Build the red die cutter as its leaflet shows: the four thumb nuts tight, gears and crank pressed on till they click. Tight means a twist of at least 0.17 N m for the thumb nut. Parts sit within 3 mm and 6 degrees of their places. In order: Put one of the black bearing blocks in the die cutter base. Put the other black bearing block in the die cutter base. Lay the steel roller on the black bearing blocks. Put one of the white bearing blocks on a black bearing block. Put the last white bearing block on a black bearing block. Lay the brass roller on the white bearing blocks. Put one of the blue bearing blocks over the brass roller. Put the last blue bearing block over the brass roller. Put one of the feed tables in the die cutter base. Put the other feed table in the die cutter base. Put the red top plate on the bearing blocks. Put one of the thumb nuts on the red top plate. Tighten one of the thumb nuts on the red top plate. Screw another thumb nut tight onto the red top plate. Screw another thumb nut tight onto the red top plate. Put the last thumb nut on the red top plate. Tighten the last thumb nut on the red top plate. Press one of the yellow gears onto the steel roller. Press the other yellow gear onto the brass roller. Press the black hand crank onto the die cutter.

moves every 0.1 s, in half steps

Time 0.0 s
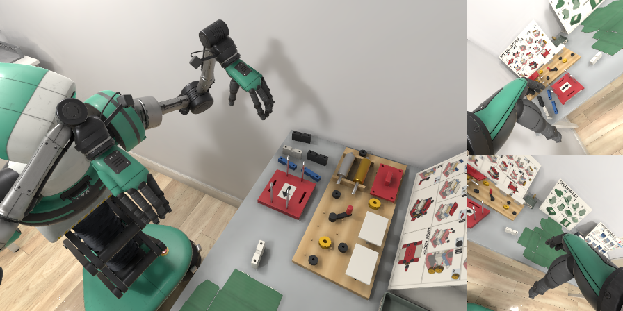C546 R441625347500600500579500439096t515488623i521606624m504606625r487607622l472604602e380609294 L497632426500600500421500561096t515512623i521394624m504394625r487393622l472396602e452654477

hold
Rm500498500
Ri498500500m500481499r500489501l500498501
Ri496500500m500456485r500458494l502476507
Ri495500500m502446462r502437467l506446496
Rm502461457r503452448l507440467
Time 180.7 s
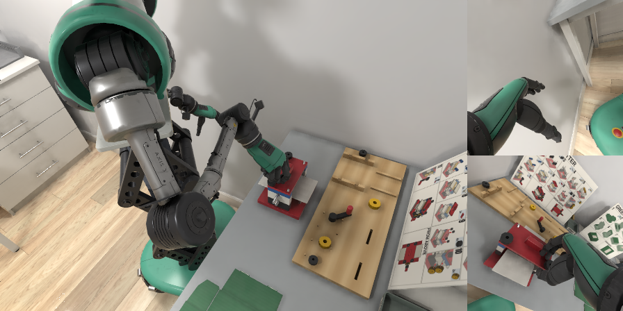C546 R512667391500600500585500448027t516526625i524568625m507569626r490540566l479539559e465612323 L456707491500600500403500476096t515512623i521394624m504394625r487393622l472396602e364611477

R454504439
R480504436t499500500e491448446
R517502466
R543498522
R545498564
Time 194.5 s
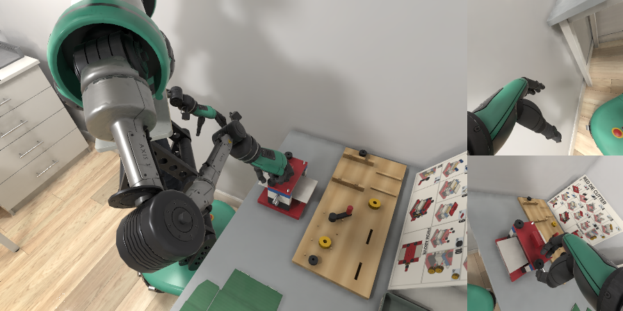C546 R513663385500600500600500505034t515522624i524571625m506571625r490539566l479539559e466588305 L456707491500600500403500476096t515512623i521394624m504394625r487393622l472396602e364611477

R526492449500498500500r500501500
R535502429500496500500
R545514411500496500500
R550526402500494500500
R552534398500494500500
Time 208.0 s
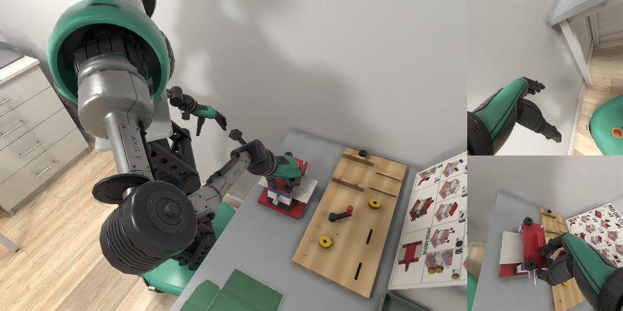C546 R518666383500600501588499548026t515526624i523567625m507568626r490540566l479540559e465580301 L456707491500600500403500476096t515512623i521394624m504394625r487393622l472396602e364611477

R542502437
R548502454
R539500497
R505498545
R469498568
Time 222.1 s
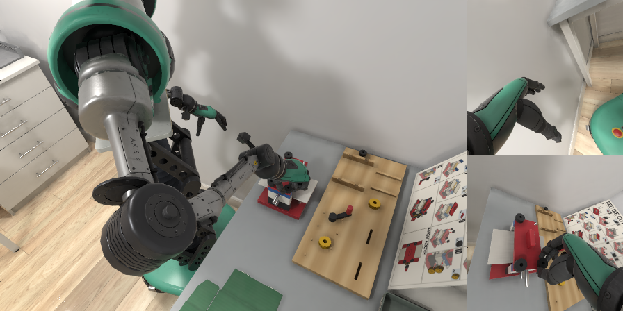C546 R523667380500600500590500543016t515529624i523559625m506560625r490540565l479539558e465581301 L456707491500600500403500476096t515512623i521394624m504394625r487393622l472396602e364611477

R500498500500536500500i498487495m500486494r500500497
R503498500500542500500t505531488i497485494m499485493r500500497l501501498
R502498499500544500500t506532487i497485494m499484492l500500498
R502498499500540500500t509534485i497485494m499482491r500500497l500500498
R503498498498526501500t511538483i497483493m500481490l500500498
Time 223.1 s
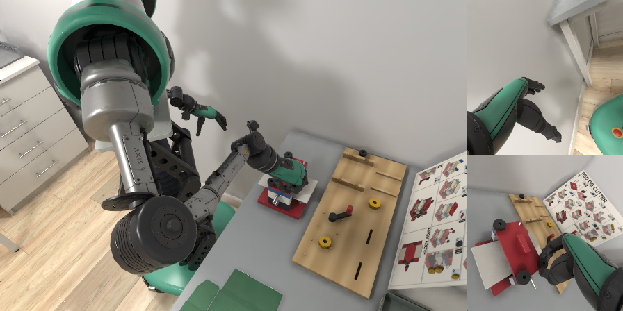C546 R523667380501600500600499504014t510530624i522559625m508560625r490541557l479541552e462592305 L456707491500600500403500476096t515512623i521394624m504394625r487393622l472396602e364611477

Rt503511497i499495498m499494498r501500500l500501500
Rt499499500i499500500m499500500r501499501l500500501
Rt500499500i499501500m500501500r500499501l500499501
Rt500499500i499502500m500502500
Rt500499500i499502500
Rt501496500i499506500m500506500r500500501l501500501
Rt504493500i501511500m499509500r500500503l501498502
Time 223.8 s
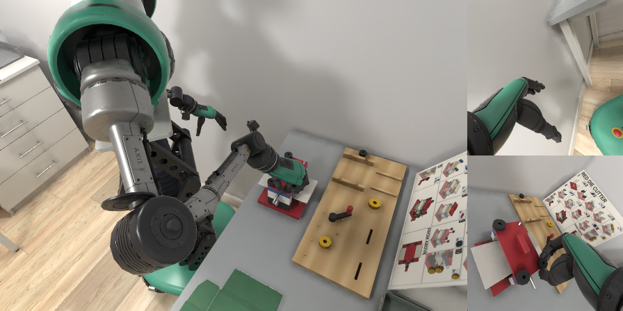C546 R523667380501600500600499504023t509526624i521563625m508564626r491540558l478540553e463592305 L456707491500600500403500476096t515512623i521394624m504394625r487393622l472396602e364611477

Rt505495500i502508500r500499504l501498503
Rt504498500l500499505
Rt502501500r500500502
Rr500500502
R500498500l500500501
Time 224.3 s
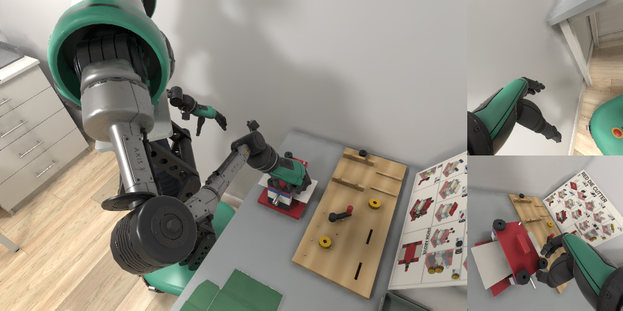C546 R523667380500600500600500504034t514522624i523571625m507571626r491539563l479539558e463592305 L456707491500600500403500476096t515512623i521394624m504394625r487393622l472396602e364611477

R501486502r499500502l500500501
R504472502
R516462510
R527458522r500501501e520504509
R550460537501498502500r500501501
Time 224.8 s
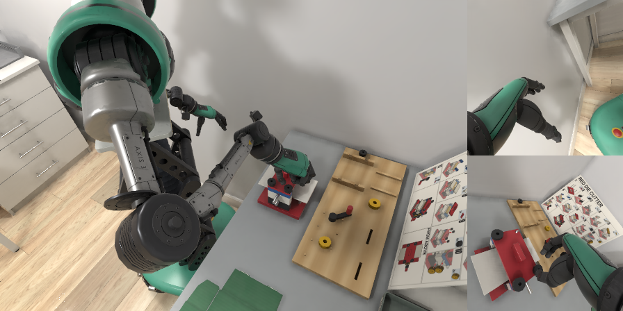C546 R525661381501600500600499504034t514522624i523571625m507571626r490539565l478539559e465591305 L456707491500600500403500476096t515512623i521394624m504394625r487393622l472396602e364611477

R568466551t501500500
R582480562500496500500
R592494568
R593510569499496498500
R589522570
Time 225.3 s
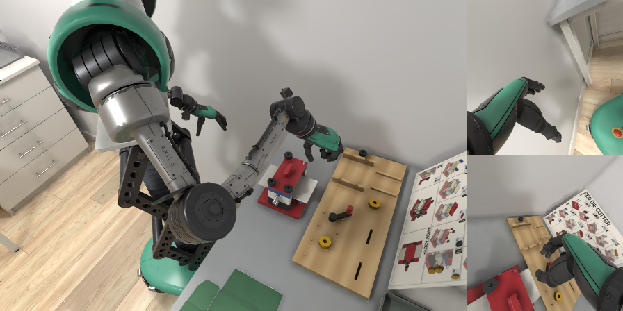C546 R549656398500600500600500507034t515522624i523571625m507571626r490540566l478539559e478606324 L456707491500600500403500476096t515512623i521394624m504394625r487393622l472396602e364611476

R581532564502498499500
R571534554502498499500e540516573
R556530542
R546524532
R534516524500500497500
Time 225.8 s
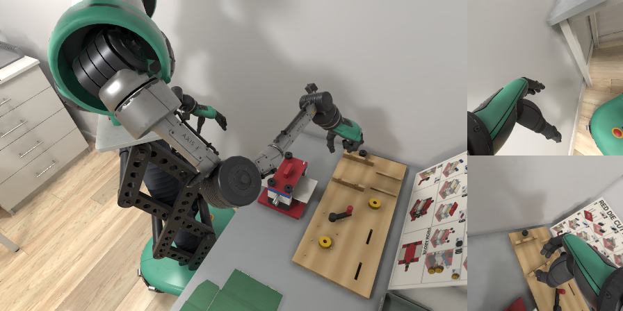C546 R567664411499600500600501509034t515522624i523571625m507571626r490540566l478539559e488611343 L456707491500600500403500476096t515512623i521394624m504394625r487393622l472396602e364611476

R522508515
R511504507
hold
hold
hold
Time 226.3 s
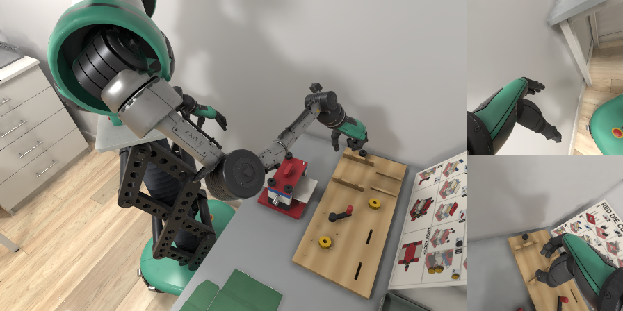C546 R570665414500600500600500509034t515522624i523571625m507571626r490540566l478539559e490611346 L456707491500600500403500476096t515512623i521394624m504394625r487393622l472396602e364611477

hold
hold
R502504499e497508502 L500504500
R502516499e487532510 L500516500e502516499
R500534500e482558516 L499534498e502532499
R500548500e479572519 L499546498e503544498
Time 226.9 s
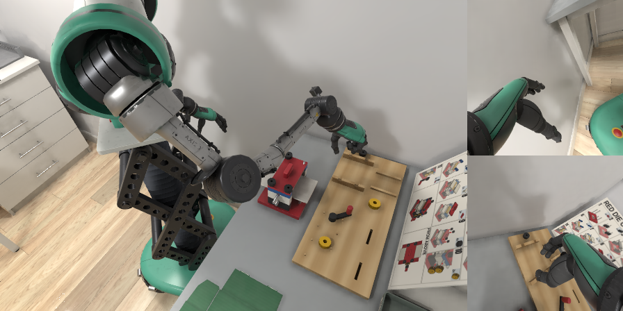C546 R570669413500600500600500509034t515522624i523571625m507571626r490540566l478539559e487617348 L456711491500600500403500476096t515512623i521394624m504394625r487393622l472396602e364614476

R500554500e479572519 L500552500e506548498
R500548500e482564516 L501546502e504542499
R500538500e487558513 L500538500e502538499
R500534500e490556513 L500536500e502536499
R500532500e487558516 L500534500e500536500
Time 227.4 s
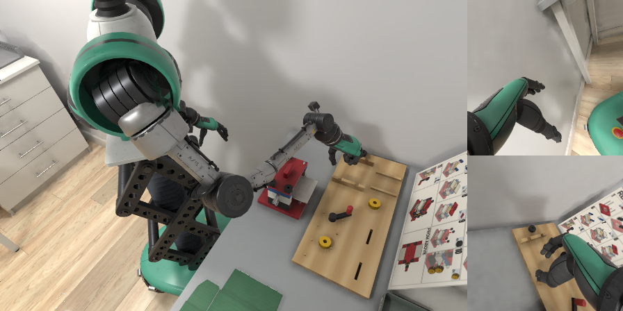C546 R570682413500600500600500509034t515522624i523571625m507571626r490540566l478539559e483635352 L456724491500600500403500476096t515512623i521394624m504394625r487393622l472396602e365626476

R503518500e488554517 L501520502e497528500
Re491532515 L501506502
hold
hold
hold
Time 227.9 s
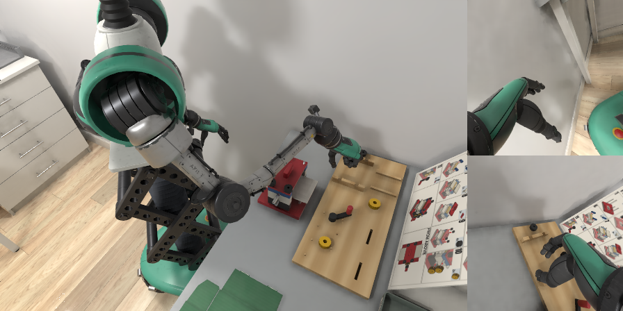C546 R571684413500600500600500509034t515522624i523571625m507571626r490540566l478539559e481642355 L456726491500600500403500476096t515512623i521394624m504394625r487393622l472396602e365629476

hold
R502490503
R509478508
R526472520500498500500
R540474532
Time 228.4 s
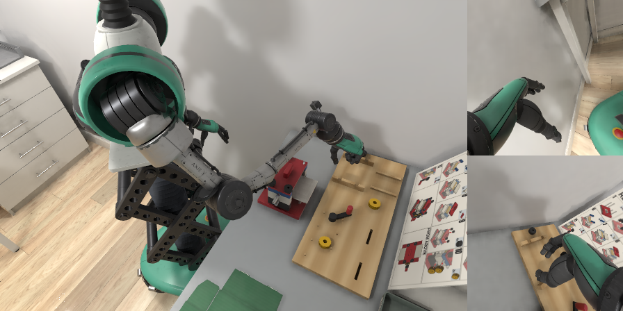C546 R573680415500600500600500509034t515522624i523571625m507571626r490540566l478539559e484641357 L456727491500600500403500476096t515512623i521394624m504394625r487393622l472396602e365629476

R559478545
R568486553499498498500
R566496555e556450558
R559508545500498500500e550448550
R545516531e533460545
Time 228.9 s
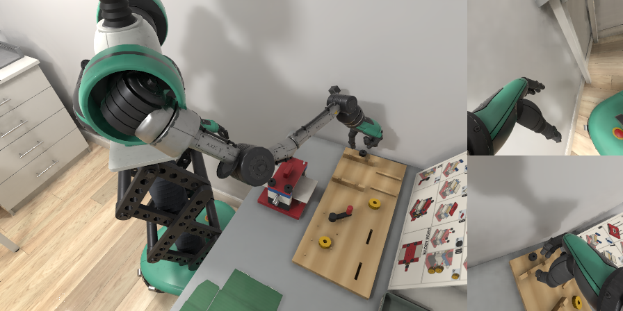C546 R590678428499600500599501511034t515522624i523571625m507571626r490540566l478539559e498629373 L456727491500600500403500476096t515512623i521394624m504394625r487393622l472396602e365629476

R530524522
R517526512500500497500
R505524503
R500514500
R500506500i501501500
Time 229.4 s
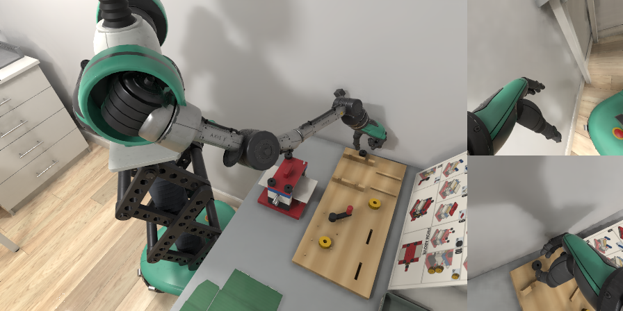C546 R594683431500600500599500511034t515522624i523571625m507571626r490540566l478539559e501626379 L456727491500600500403500476096t515512623i521394624m504394625r487393622l472396602e365629476

hold
hold
R500508500
R500516500
R500524500
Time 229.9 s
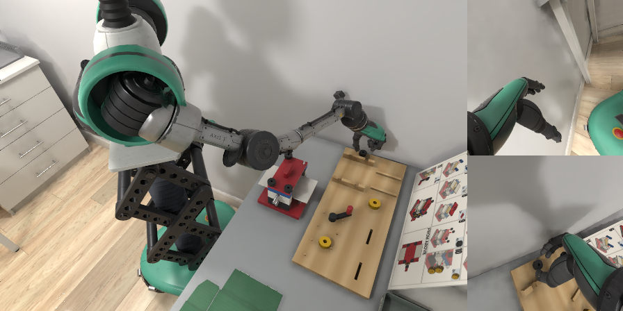C546 R594686431500600500599500511034t515522624i524572625m507571626r490540566l478539559e500626379 L456727491500600500403500476096t515512623i521394624m504394625r487393622l472396602e365629476

R500524500
R500522500
R500518500
R500510500
R500504500
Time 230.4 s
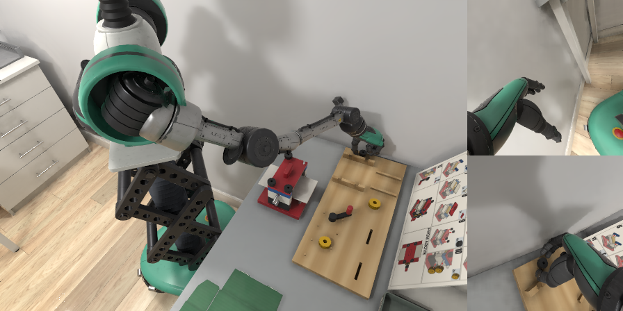C546 R594691431500600500599500511034t515522624i524572625m507571626r490540566l478539559e500626381 L456727491500600500403500476096t515512623i521394624m504394625r487393622l472396602e365629476

hold
hold
R500500500501500502500t500502500i500497500m499496499
R500500500503500500500t500504500i500495500m499494499
R500500500500500500500t500504500i500495500m500494500
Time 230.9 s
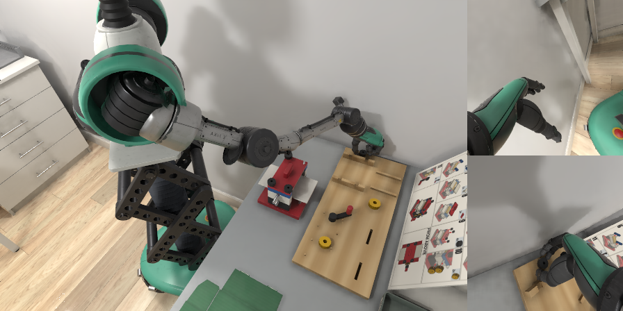C546 R594691431500600501599500511027t515525624i524568625m506567625r490540566l478539559e500626381 L456727491500600500403500476096t515512623i521394624m504394625r487393622l472396602e365629476

R500500500t500504500i500495500m500495500
Rt500503500i500495500m500495500
Rt500503500i500495500m500495500
Rt500504500i500495500m500498500
R500498500t500499500i500495500m500501500
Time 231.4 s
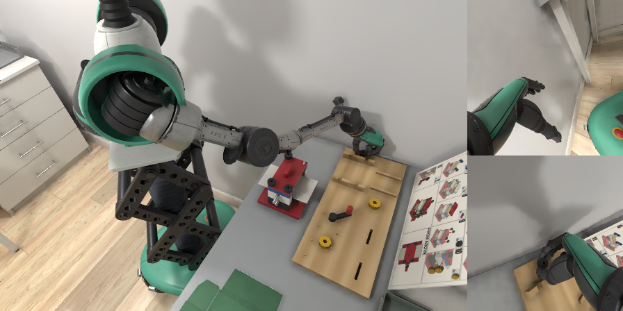C546 R594691431500600500599500511019t515528625i524561626m506562626r490540566l478539559e500625381 L456727491500600500403500476096t515512623i521394624m504394625r487393622l472396602e365629476

R500484500i500494500
R496468498t500505499i499498499m500496499
R485452491500498500500t501513497i499498498m500494498r500500498l501501498
R469442484500494500500t501512497r500500497
R446436474500488500500i499496499r500500497l501501497
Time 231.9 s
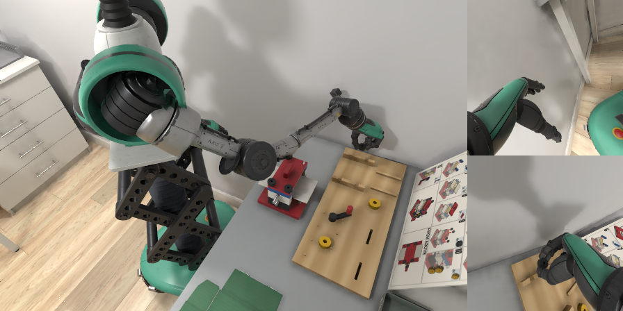C546 R590679429501600500599499514017t516529624i524560625m506562626r490540563l479540557e498629374 L456727491500600500403500476096t515512623i521394624m504394625r487393622l472396602e365629476

R424436466498484501500t501511498i499495499m500494498r500500497
R411440458498480501500t501512497i499494498m499493497r500500497l500500498e464528406
R404446453500480503500t501513497i499493498m499492497r500500497l500500498
R402454453500478503500t501514496r500500497l500500498
R402458453500478503500r500501497l500501498
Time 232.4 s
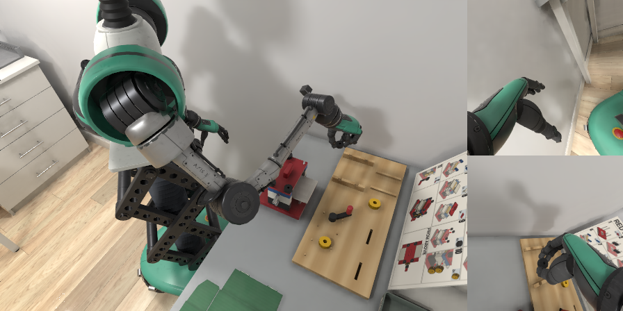C546 R565665417501600500595499532016t516529624i524559625m506561625r490540559l479540554e487637350 L456727491500600500403500476096t515512623i521394624m504394625r487393622l472396602e365629476

R402466453500478503500l500501498
R403474454500480503500t500514496r500501498l500501498
R414484459500482503500
R429494465500484503500
R449506474500488503500r500501499l500501499 L500500500
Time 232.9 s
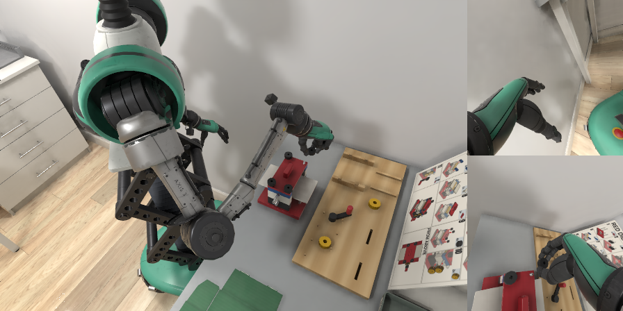C546 R542660407501600500588499547016t515529624i524559625m506561626r490541557l478541551e473635330 L456727491500600500403500476096t515512623i521394624m504394625r487393622l472396602e365629476

R466514483498492501500
R483520491
R493522495
R499516498500500503500
R500506500
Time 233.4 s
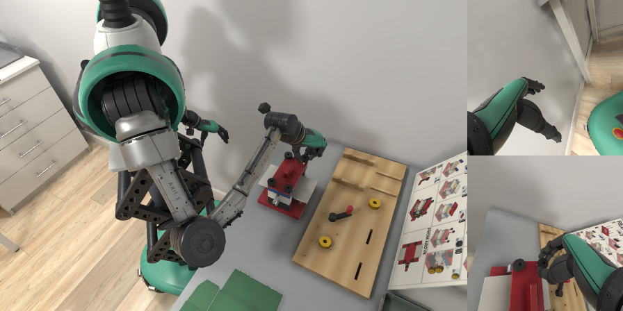C546 R538664405500600500587500549016t515529624i524559625m506561626r490542556l478542551e468634326 L456727491500600500403500476096t515512623i521394624m504394625r487393622l472396602e365629476

hold
hold
R498500501499500496500
R498502501497500492500
R497508500
R500514500499500498500
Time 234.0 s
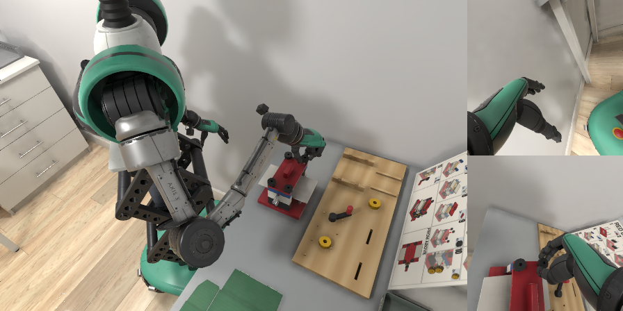C546 R538665405503600498587498549016t515529624i524559625m506561626r490542556l478542551e468635326 L456727491500600500403500476096t515512623i521394624m504394625r487393622l472396602e365629476

R500510500
hold
R500502500
hold
Rt500511497i499496498m500494497r500501500
Rt500504499i500499499m500498499
Rt500499500i500501500m500501500r500499500
Rt500499500i500501500m500501500r500499500
Rt500498500i500502500m500502500
Rt500498500i500502500m500502500
